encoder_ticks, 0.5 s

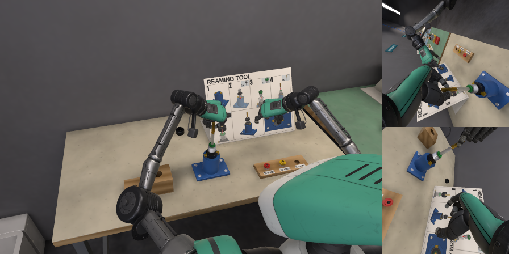R joints 73 32 -37 83 64 -80 -46, 651 -168 176, 40 -17 -90, 35 94 -2, 39, tips 15 9 124, 15 84 126, 7 44 74, -10 40 66, -21 39 59. L joints 83 30 -45 84 87 -81 -60, 600 69 239, 47 -8 -88, 12 99 -3, 1, tips 15 -35 124, 16 -56 126, 7 -45 63, -10 -43 56, -22 -41 51. Torso joints 230. Base. Camera -154 302 879, 76 -15 -64, -20 -98 0
2873,2417,1629,2992,2781,1142,1524,39,15,9,124,15,84,126,7,44,74,-10,40,66,-21,39,59,2988,2393,1540,3005,3033,1131,1360,1,15,-35,124,16,-56,126,7,-45,63,-10,-43,56,-22,-41,51,230,0,0,2048

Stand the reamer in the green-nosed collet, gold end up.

2873,2417,1629,2992,2781,1142,1524,39,15,9,124,15,84,126,7,44,74,-10,40,65,-21,39,59,2970,2399,1539,3016,3027,1143,1355,0,16,-47,120,18,-44,121,7,-45,63,-10,-43,56,-22,-41,51,230,0,0,2048
